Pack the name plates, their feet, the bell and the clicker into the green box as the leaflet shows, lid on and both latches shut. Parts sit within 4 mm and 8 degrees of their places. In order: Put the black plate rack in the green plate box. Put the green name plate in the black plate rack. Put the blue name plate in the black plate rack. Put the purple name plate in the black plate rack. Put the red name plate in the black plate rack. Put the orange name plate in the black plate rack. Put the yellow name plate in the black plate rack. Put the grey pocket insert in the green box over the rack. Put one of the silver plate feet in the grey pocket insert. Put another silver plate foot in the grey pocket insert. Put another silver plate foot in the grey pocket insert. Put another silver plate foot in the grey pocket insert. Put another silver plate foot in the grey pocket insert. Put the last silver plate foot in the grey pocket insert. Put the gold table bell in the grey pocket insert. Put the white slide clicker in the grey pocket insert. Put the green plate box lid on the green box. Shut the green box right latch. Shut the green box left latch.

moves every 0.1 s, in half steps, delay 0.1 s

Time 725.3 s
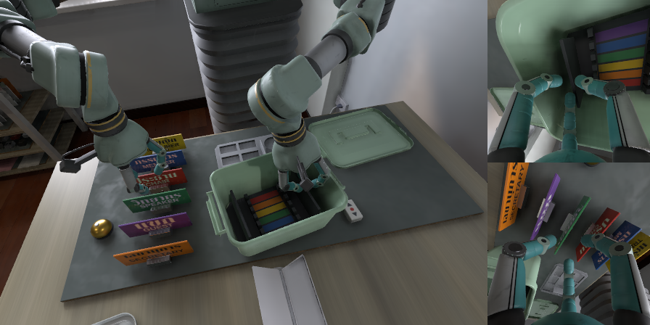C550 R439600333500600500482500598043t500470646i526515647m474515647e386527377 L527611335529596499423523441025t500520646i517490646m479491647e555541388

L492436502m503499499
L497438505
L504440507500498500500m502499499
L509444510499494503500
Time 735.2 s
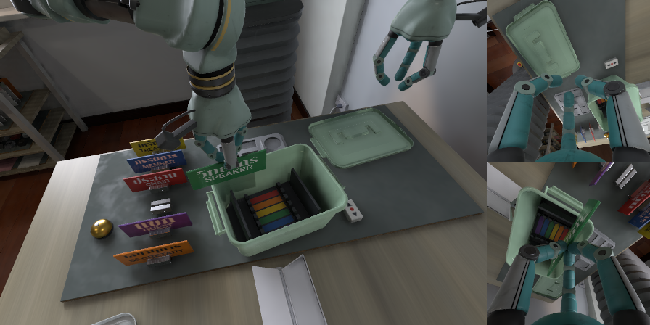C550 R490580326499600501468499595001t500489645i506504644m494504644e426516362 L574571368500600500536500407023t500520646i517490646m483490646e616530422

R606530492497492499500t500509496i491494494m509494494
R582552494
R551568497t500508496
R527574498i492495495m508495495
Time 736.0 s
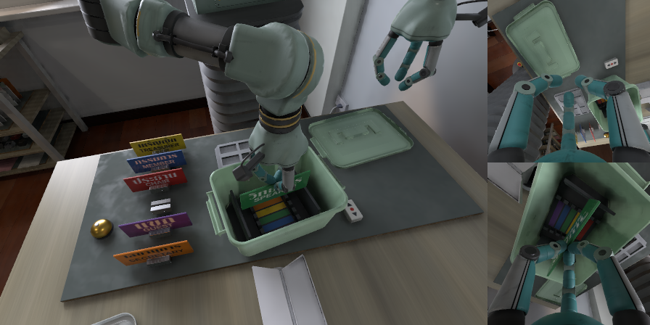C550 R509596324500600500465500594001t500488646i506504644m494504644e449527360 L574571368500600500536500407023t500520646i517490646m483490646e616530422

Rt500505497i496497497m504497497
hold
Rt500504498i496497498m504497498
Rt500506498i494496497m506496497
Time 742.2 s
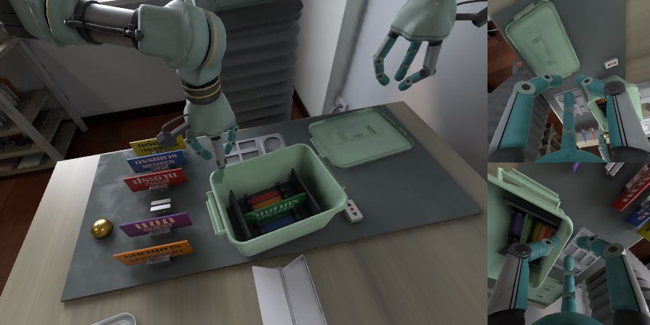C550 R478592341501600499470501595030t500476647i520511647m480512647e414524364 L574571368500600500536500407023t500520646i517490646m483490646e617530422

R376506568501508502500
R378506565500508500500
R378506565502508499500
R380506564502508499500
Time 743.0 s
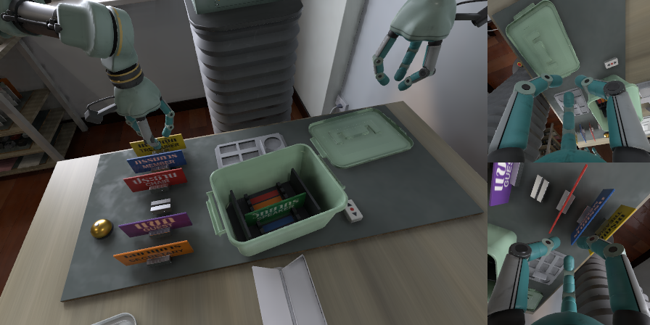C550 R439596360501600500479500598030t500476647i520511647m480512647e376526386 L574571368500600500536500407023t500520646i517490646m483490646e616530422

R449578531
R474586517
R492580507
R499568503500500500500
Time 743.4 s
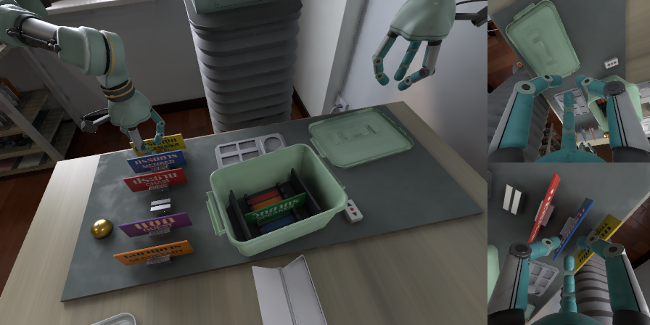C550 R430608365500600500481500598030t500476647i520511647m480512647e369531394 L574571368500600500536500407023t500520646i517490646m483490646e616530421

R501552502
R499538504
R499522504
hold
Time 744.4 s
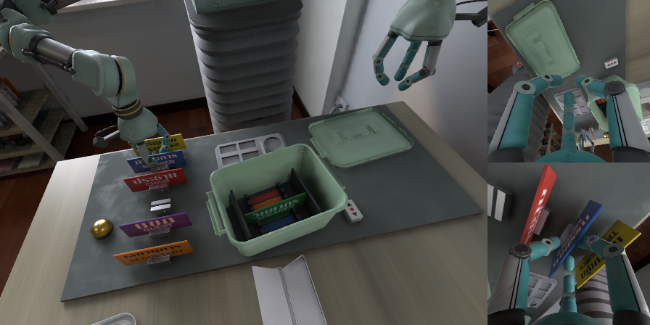C550 R430617365500600500481500598029t500477647i520511647m480511647e370536393 L574571368500600500536500407023t500520646i517490646m483490646e616530421

Rt500506500i495497500m505497500
Rt500505499i494497499m505497499
Ri498499499
Rt500507497i493496496m508495496
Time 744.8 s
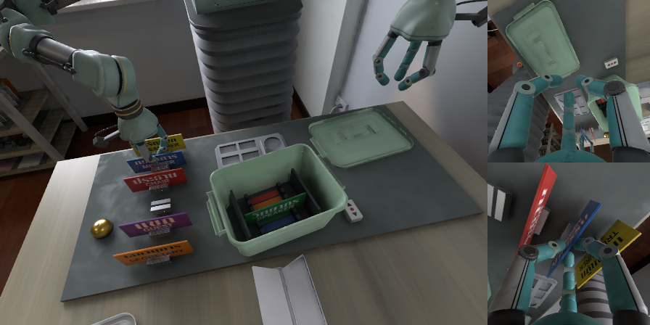C550 R430617365500600500481500598013t500486647i513508647m488507647e370536393 L574571368500600500536500407023t500520646i517490646m483490646e616530421

Rt500512494i487492492m515491491
Rt500515492i483490489m518489488
Ri487492492
Ri490493494m511491492
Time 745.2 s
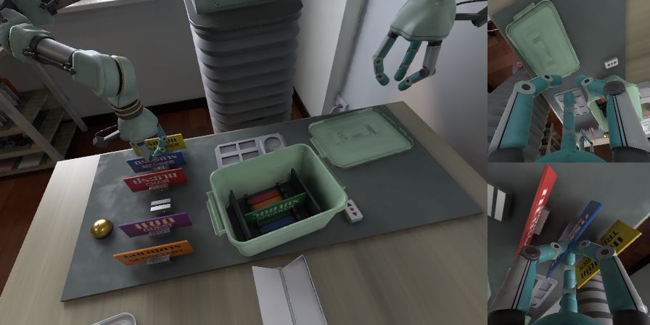C550 R430617365500600500481500598001t500490645i507505643m495505644e370536393 L574571368500600500536500407023t500520646i517490646m483490646e616530421

Rt500512494i490493493m510491493
Ri491493494m509491494
Rt500511494m508492494
Rt500510495i492494495m507492495
Rt500509495i494494495m505492495
Rt500508496i494495496m504493496
Ri495495497m503493497
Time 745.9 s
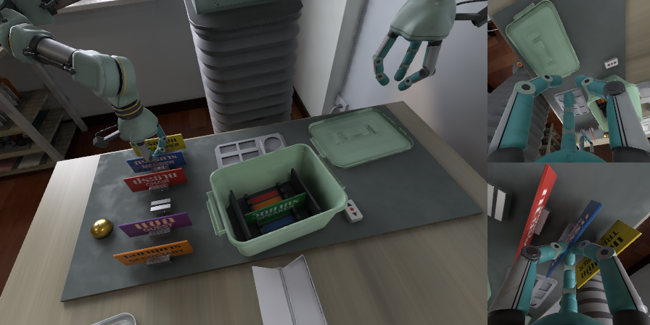C550 R430617365500600500481500598001t500490646i507505643m494505644e370536393 L574571368500600500536500407023t500520646i517490646m483490646e616530421

R503496501
Ri496495497
Rt500508496m502493497
Rt500507496m502494498
Ri497495497m501494498
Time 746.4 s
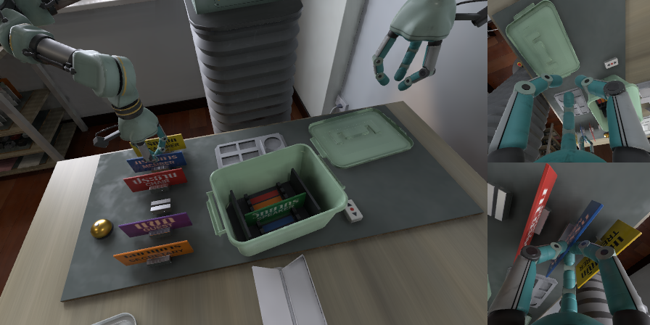C550 R430617365500600500481500598002t500489646i507505644m494504645e370536393 L574571368500600500536500407023t500520646i517490646m483490646e616530421

hold
R501496502t500508496
R501488504t500509496i496495497m502493498
R501476504t500510495i495494496m502493497
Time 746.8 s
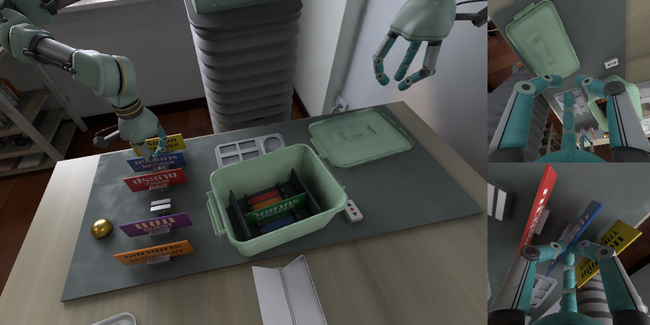C550 R431617365500600500481500598002t500489646i507505643m493504645e370536393 L574571368500600500536500407023t500520646i517490646m483490646e616530421

R501456504
R501434504t500509496m502493498
R499410504e494460506
R499388504t500508496i496495497m501494498
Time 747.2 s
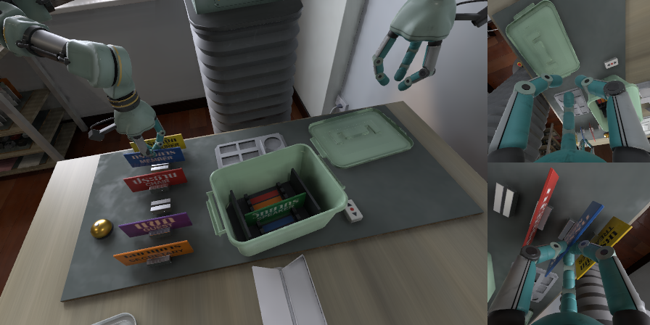C550 R431611365500600500481500598002t500489646i506505643m493504645e369534393 L574571368500600500536500407023t500520646i517490646m483490646e616530421

R504372501
R515366495t500507497i499495498m500496499
R542378479500498500500i499496498m500497499
R568396464500496500500t500506497
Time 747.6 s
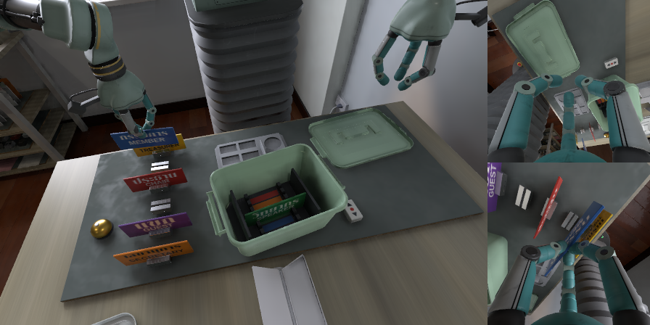C550 R431591364500600500481500598002t500489646i506505643m493504645e368526395 L574571368500600500536500407023t500520646i517490646m483490646e616530422

R595430450500494500500i500496499e584458413
R613460440501492502500m500497500
R620484434501492502500t500507496m500497499
R623496431500492500500t500508496i498496498
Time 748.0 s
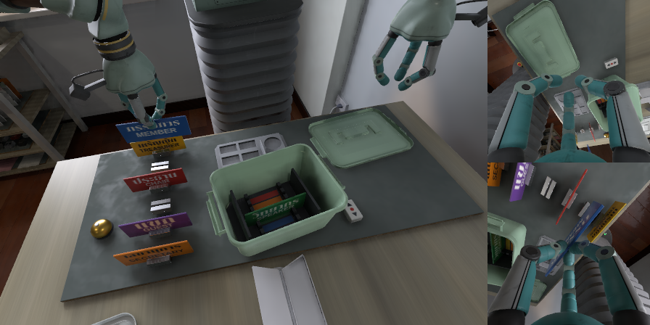C550 R446581356500600500478500597003t500489646i507505643m493504645e378519384 L574571368500600500536500407023t500520646i517490646m483490646e616530422

R621500431499492498500t500507497
R622498433499492498500t500508496i498495497m501496499
R620498434499492498500t500509495i497494496m502495498
R619498432498492501500i497494497
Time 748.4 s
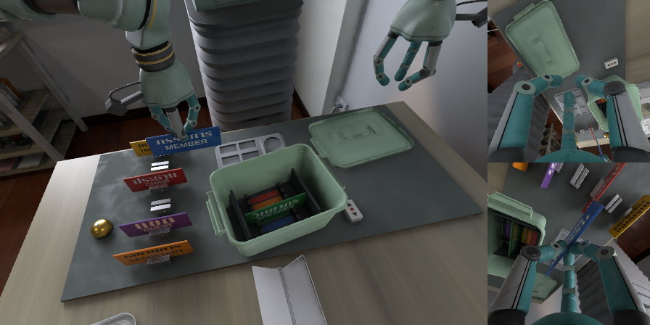C550 R465581345500600501473499596002t500489646i507505643m493504645e397518371 L574571368500600500536500407023t500520646i517490646m483490646e616530422

R621500431498492501500
R622500433498492501500t500511494i495493496m503494497
R622498433499492498500i494492495m504493497
R622498433499492498500
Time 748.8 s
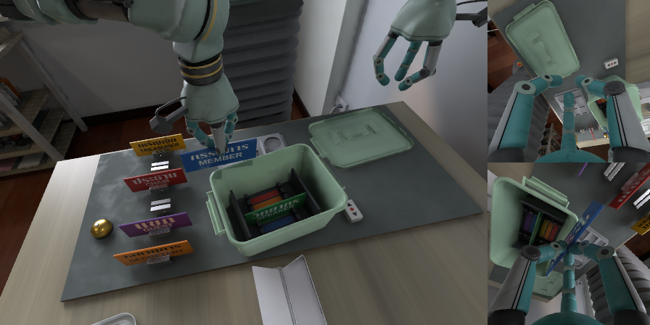C550 R485581335500600501469499595002t500489646i506505643m493504645e418517363 L574571368500600500536500407023t500520646i517490646m483490646e617530422

R618500434497492499500
R613510438497492499500m503493497
R593532450497492499500t500510495i495492496
R570554464
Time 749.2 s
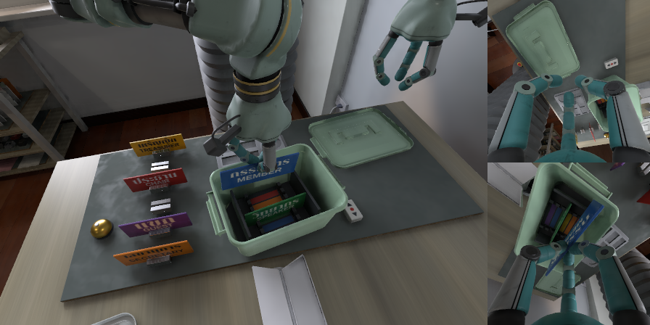C550 R504582324500600501465499594001t500489646i506505643m493504645e440518360 L574571368500600500536500407023t500520646i517490646m483490646e617530422

R542570479i496493496m502494498
R518574490t500509495m502495498
R504562499i497494496m501495498
R499546503i498494497m501496498
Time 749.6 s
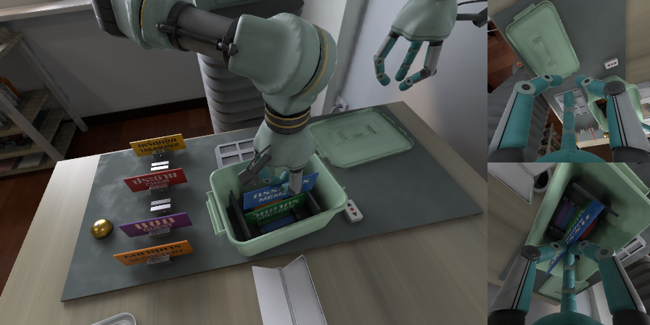C550 R511593320500600501463499593001t500489646i506504643m493504645e453525361 L574571368500600500536500407023t500520646i517490646m483490646e617530422

R499526503t500508496
Rt500511494i496493497m502494498
Rt500512493i495492495m504493497
Rt500513493i494491495
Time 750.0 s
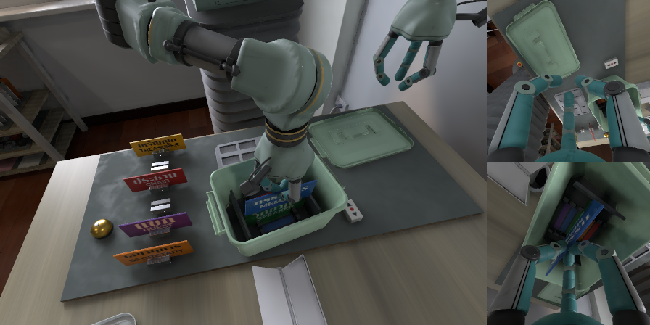C550 R512598320500600500463500593002t500489646i506504643m493504645e454529361 L574571368500600500536500407023t500520646i517490646m483490646e617530422

Rt500511494
Ri495492495
Rm503493497
hold
R494496502i496492496m502494498
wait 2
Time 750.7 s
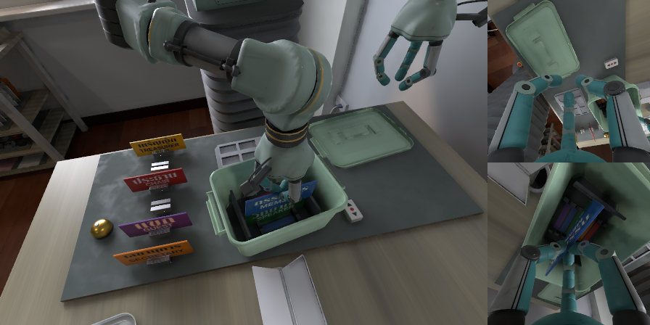C550 R512598320500600500463500593001t500489646i506504643m493504645e454529361 L574571368500600500536500407023t500520646i517490646m483490646e617530422

R495496504t500510495
hold
hold
Ri497493497m502495498
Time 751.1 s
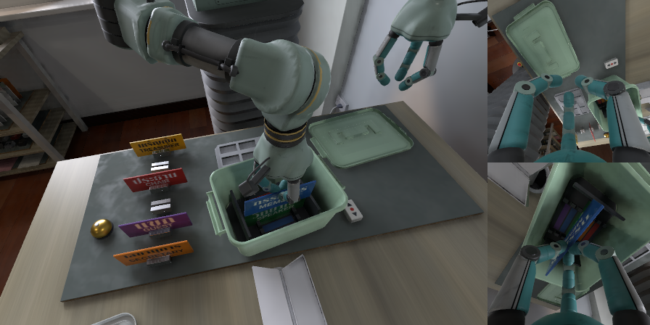C550 R511598320501600500463500593001t500489646i506504643m493504645e453529361 L574571368500600500536500407023t500520646i517490646m483490646e617530422

Rt500510495
R497498503497500499500i498494497
R497500503497498497500t500509495m501495498
R495500504496498495500
R495500504496496493500
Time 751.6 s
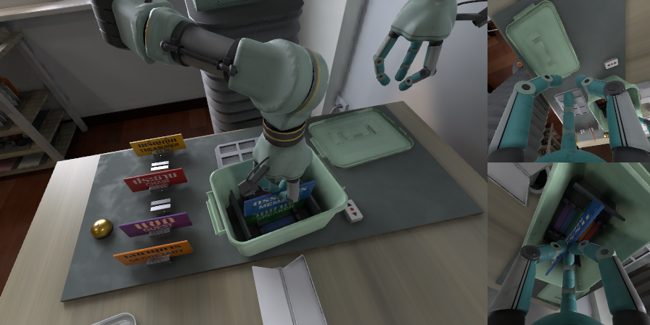C550 R511598320501600499463501593002t500489646i506504643m493504645e453529361 L574571368500600500536500407023t500520646i517490646m483490646e617530422

R495500504498496492500t500511494i497494497m502495498
R497502503498496492500t500513493i496493496m503494497
R497502503498498492500i495492496m504493497
R497504503496498493500i495492495
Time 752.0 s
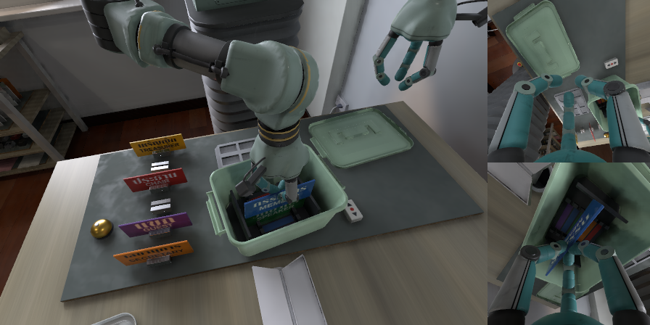C550 R511598320505600498461504592001t500489646i506504643m493504645e449530361 L574571368500600500536500407023t500520646i517490646m483490646e617530422

R497506503496498495500t500511494m503493497
R499516503
R499528504i496492496m502494497
R501540504499500498500
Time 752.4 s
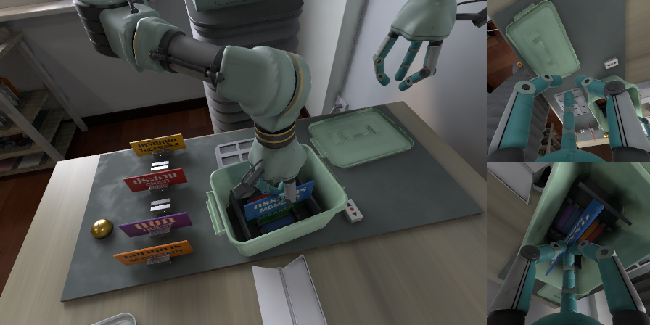C550 R511600320508600496460506592001t500489646i506504643m493504645e447531360 L574571368500600500536500407023t500520646i517490646m483490646e617530422

R499548504
R499546503
R496538501
R497530503t500513493i495491495m503493497
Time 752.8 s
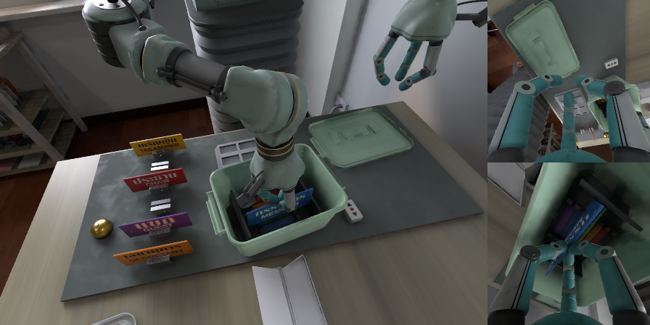C550 R511608320508600496460507592001t500489646i506504643m493504645e448536361 L574571368500600500536500407023t500520646i517490646m483490646e617530422

R497526503
R497522503
R497520503
R496514501
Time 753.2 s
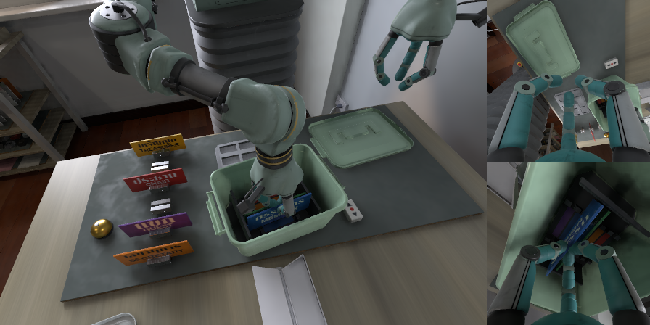C550 R511613321508600496460507592001t500489646i506504643m493504645e448539361 L574571368500600500536500407023t500520646i517490646m483490646e617530422

R497508503
hold
hold
hold
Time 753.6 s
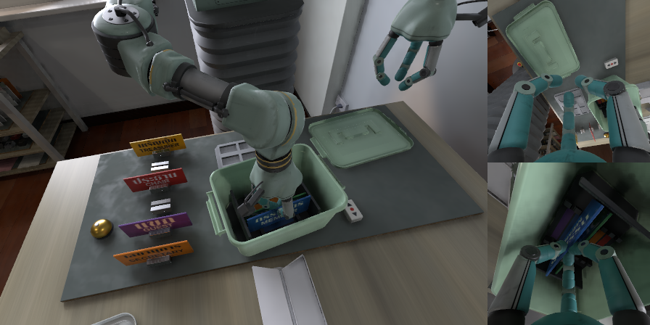C550 R511614321508600496460507592001t500489646i506504643m493504645e448540361 L574571368500600500536500407023t500520646i517490646m483490646e617530422

Rt500509495i496494496m502495498
Rt500503499i499498499m501498500
Rt500499500i501500500m499500500
Rt500498500i502501500m498501500
Rt500497499i503502500m497502499
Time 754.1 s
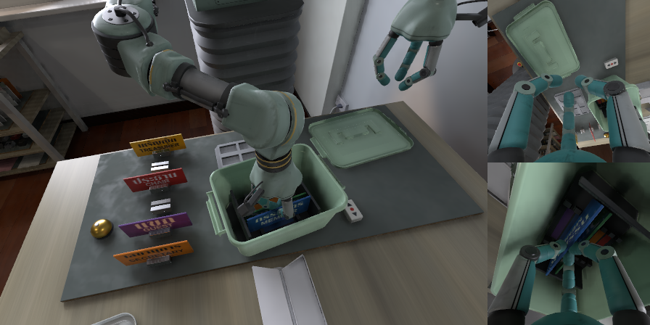C550 R511614321508600496460507592004t500487646i507505643m492504645e448540361 L574571368500600500536500407023t500520646i517490646m483490646e617530422

Rt500497499i504502500m496502500
hold
Rt500497501i503501502m496502501
Ri504501503m496502501
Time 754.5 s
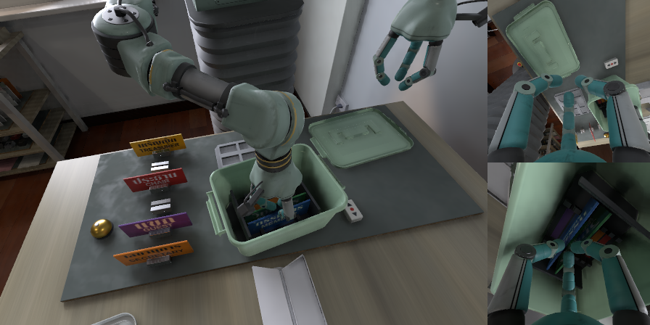C550 R511614321508600496460507592011t500484645i510507643m489506645e448540361 L574571368500600500536500407023t500520646i517490646m483490646e617530422

Rt500498501i504502503m496502501
hold
Ri502501501
hold
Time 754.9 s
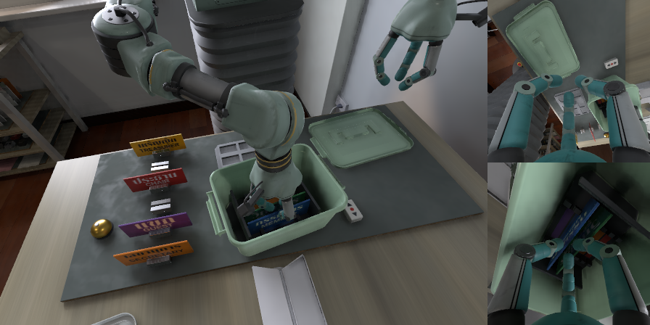C550 R511614321508600496460507592018t500482646i514508646m485508646e448540361 L574571368500600500536500407023t500520646i517490646m483490646e617530422

hold
R496488501t500495500i505503500m496503500
R496478501
R496458501
R497440503
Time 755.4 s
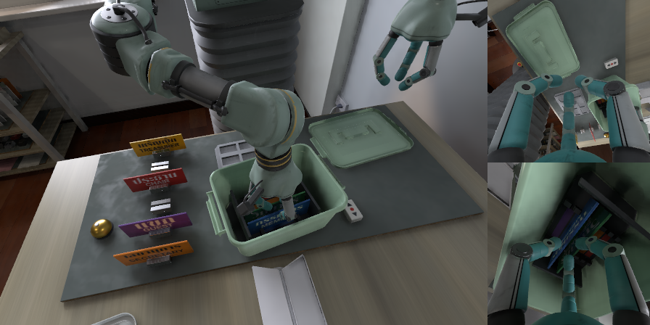C550 R511613321508600496460507592027t500478647i518511646m482511646e448540361 L574571368500600500536500407023t500520646i517490646m483490646e617530422

R496416501
R492400502
R479400500500508500500
R460414500500518500500
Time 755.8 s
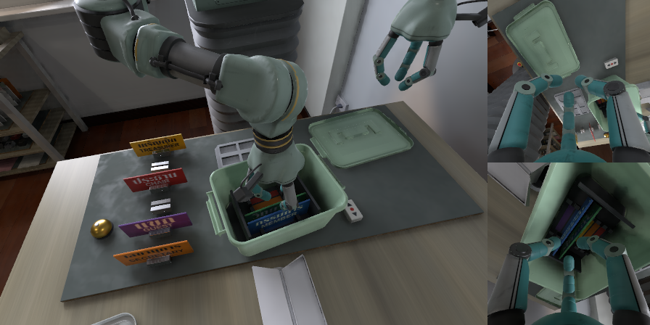C550 R510600320508600496460507592029t500477647i519511646m481511646e446533360 L574571368500600500536500407023t500520646i517490646m483490646e617530422

R439442500503530501500
R426468498503538501500
R417490496504544501500
R413500497504546501500
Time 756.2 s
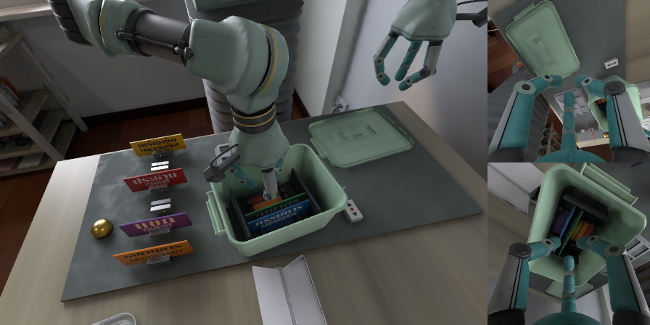C550 R502592320507600495475506597029t500477647i519511646m481511646e439526360 L574571368500600500536500407023t500520646i517490646m483490646e617530422

R411504498504546501500
R412504500503546503500
R412504500503546503500
R412504500503546503500
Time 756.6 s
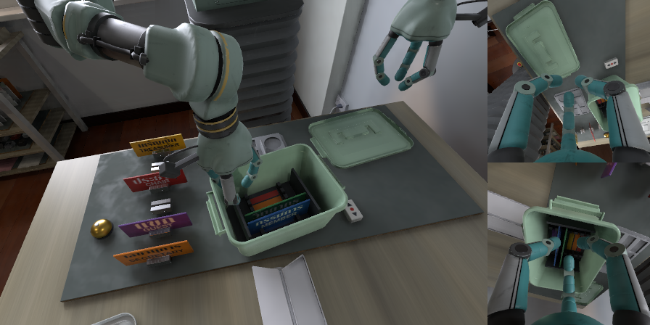C550 R488592319506600496500504600029t500477647i519511646m481511646e428526361 L574571368500600500536500407023t500520646i517490646m483490646e617530422

R412504500504546501500
R411504498504548501500
R410504494504548501500
R412504492503548503500
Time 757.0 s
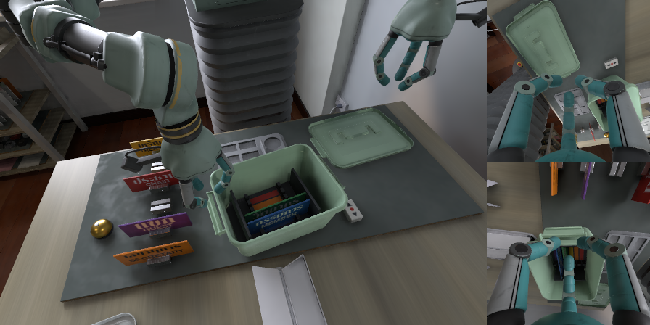C550 R474593318504600497526502597029t500477647i519511646m481511646e417527363 L574571368500600500536500407023t500520646i517490646m483490646e617530422

R412504494503546503500
R411504498503546503500
R412504500503546501500
R415504501503546501500
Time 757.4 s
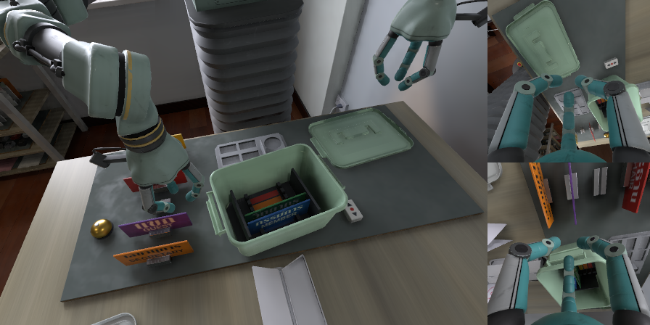C550 R460594316502600498550501587029t500477647i519511646m481511646e409528365 L574571368500600500536500407023t500520646i517490646m483490646e617530422

R423508501503546501500
R429516501503546501500
R437538501503536501500
R448558499503526501500
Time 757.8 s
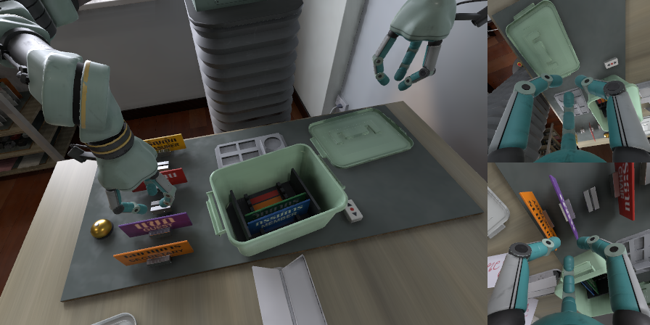C550 R448596316501600499570500572029t500477647i519511646m481511646e401529369 L574571368500600500536500407023t500520646i517490646m483490646e617530422

R465574500
R480580502
R490574503
R496564501
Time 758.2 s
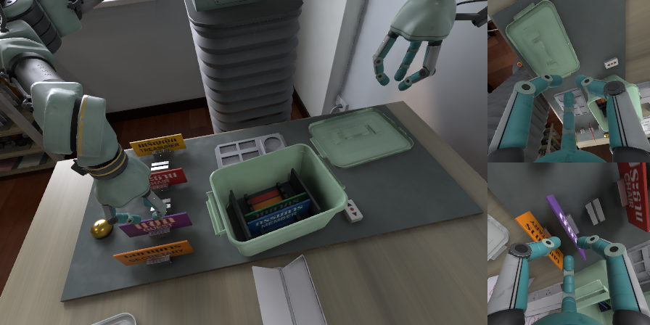C550 R442608316500600500575500566029t500477647i519511646m481511646e399535370 L574571368500600500536500407023t500520646i517490646m483490646e617530422

R499548503
R499536503
R501520502
hold
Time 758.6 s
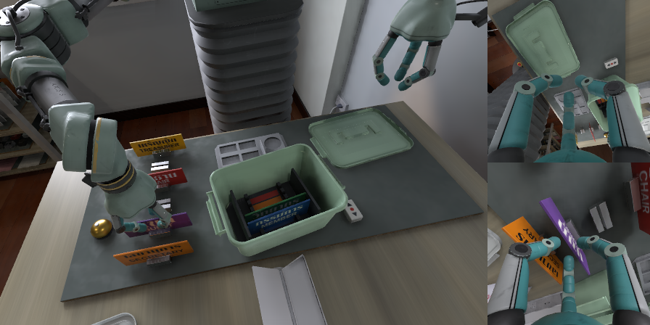C550 R442616316500600500575500566029t500477647i519511646m481511646e400540370 L574571368500600500536500407023t500520646i517490646m483490646e617530422

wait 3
R499498504
Rt500504500i497498500m503498500
Rt500511500i491494500m509495500
Rt500507497i491495496m509495496
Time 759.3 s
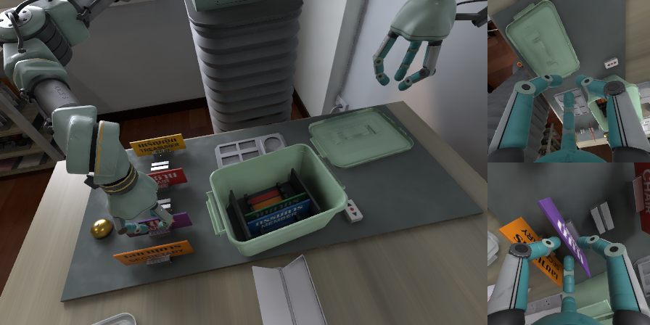C550 R442617316500600500575500566028t500478647i519511646m481511646e400541370 L574571368500600500536500407023t500520646i517490646m483490646e617530422

R501496502t500502500i499499500m501499500
Rt500503501i497498501m503498501
Rt500501502i500500503m500500503
Rt500504500i498499501m503499501
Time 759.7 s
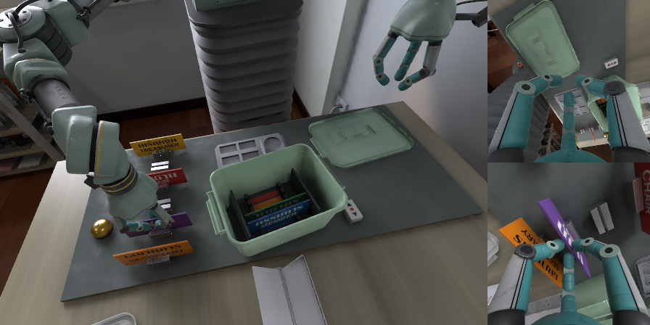C550 R442617316500600500575500566015t500484646i513508646m487508646e400541370 L574571368500600500536500407023t500520646i517490646m483490646e617530422

Rt500509496i490494495m510494495
Rt500518490i479488485m521488485
Rt500502499i496498498m503498498
Rt500501499i494496497m503501499
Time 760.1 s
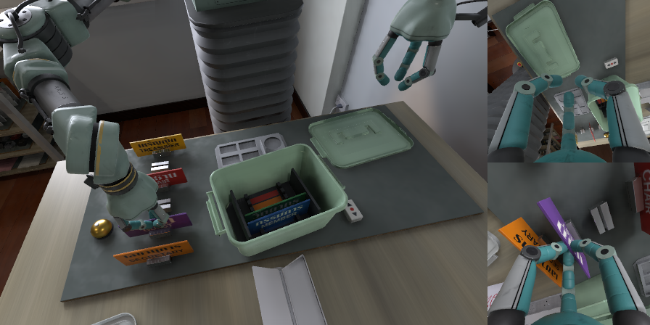C550 R442617316500600500575500566002t500492645i509506646m493503644e400541370 L574571368500600500536500407023t500520646i517490646m483490646e617530422

Rt500504498i491494495m505500498
Rt500506497i489492493m508499497
hold
Rm507500497
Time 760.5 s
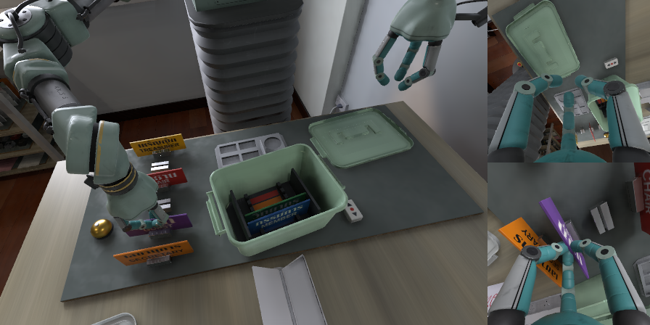C550 R442617316500600500575500566002t500492645i509506646m493503644e400541370 L574571368500600500536500407023t500520646i517490646m483490646e617530422

Rt500504498i491493495m506501498
hold
R503496501t500503498i492493495m505502498
Rt500503499m505502499
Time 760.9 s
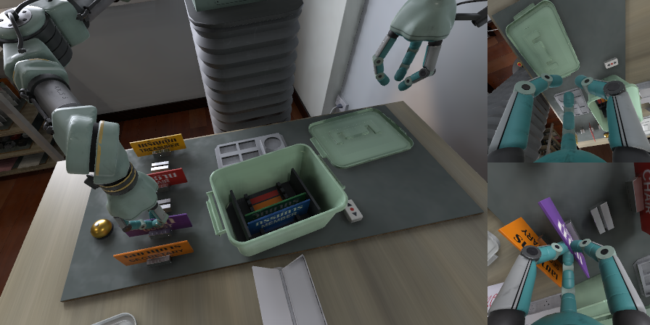C550 R442617316500600500575500566002t500491645i510506646m493503644e400541370 L574571368500600500536500407023t500520646i517490646m483490646e617530422

Rt500502499i493494495m504503499
hold
Ri494494496m503503500
Rt500502499m502504500
hold
R501492504t500501499i494494496
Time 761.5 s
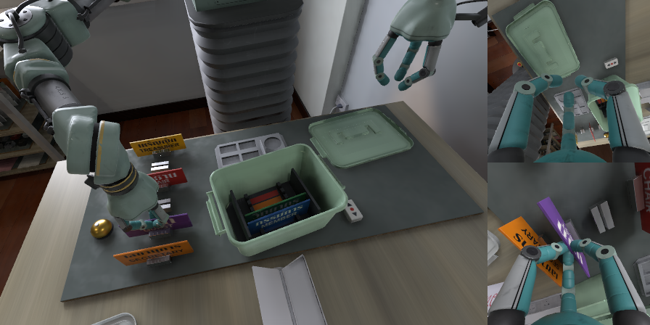C550 R442617315500600500575500566003t500491645i510506646m493503645e400541370 L574571368500600500536500407023t500520646i517490646m483490646e617530422

R501484504
R501468502
R501450502t500503499i491493494m504502499
R500428500t500505498i490495495m507497496
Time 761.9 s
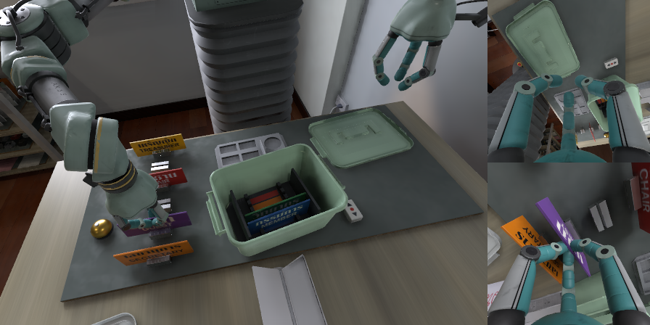C550 R442615315500600500575500566003t500491645i510505646m493504645e400540370 L574571368500600500536500407023t500520646i517490646m483490646e617530422

R499408503m507496496
R499390503
R501376504t500504498i491495495m506498497
R516372505t500503499i493496496m505499498
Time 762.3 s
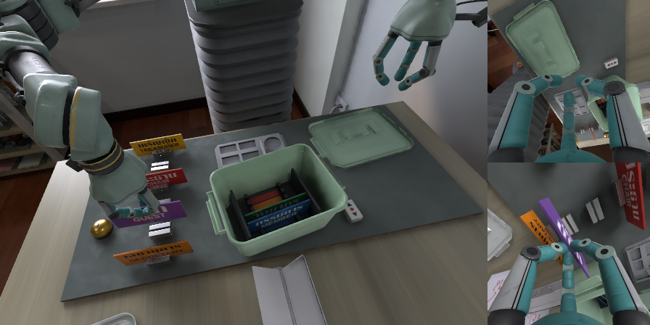C550 R442601315500600500575500566002t500491645i510505646m493502644e398533370 L574571368500600500536500407023t500520646i517490646m483490646e617530422

R540378507500498500500t500502499m504500498
R573402505500496500500i494497497m503500498
R601432500500492500500t500501499i495497497m503501499
R618460497500490500500m502501499
